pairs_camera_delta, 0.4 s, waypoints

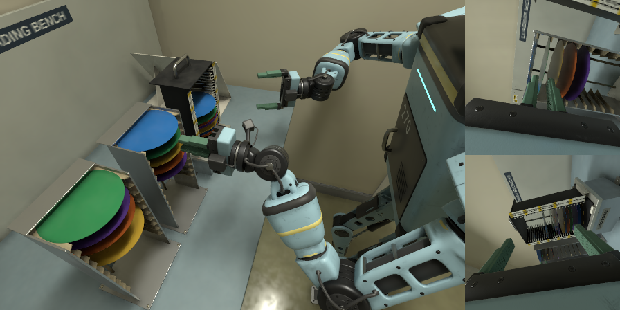R 96 -214 789, -100 8 -1, 5 68 73, 110. L -111 -27 550, -95 -20 25, 5 68 73, 16. Base. Camera 694, -4 -68 -73

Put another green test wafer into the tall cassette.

R: position x=+0 y=+0 z=+0 | L: position x=-26 y=-7 z=+8 rotation rx=+0.2 ry=-0.2 rz=+0.0 | base forward=+0 left=+0 turn_left=+0.0
